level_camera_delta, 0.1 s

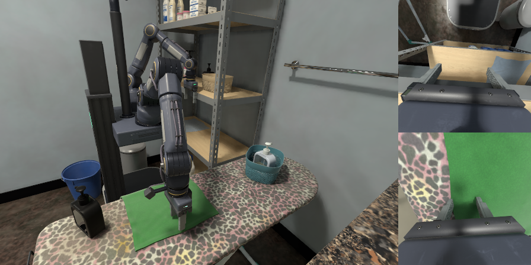R -50 529 459, 0 100 0, -52 0 85, 55. L -47 305 1238, 0 100 0, -53 0 85, 110. Camera 1197, 2 41 91, 100 -4 0

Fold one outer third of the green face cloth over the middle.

R499505499500500500500 L500500500500500500500
